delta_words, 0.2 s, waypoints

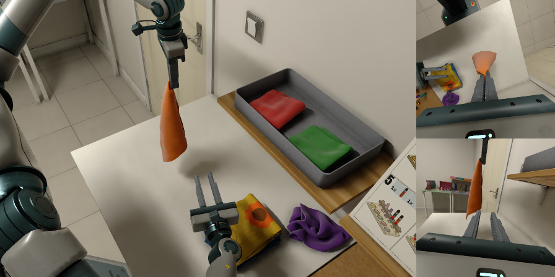R -12 891 676, -22 4 98, 98 1 22, 30. L -102 695 891, 0 100 2, -32 -2 95, 4. Base. Camera 1115, 0 73 69, 100 0 0

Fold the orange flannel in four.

R right 0 L left 2 up 7 near 11 tipnear 1 ccw 4 close 2 B500500500
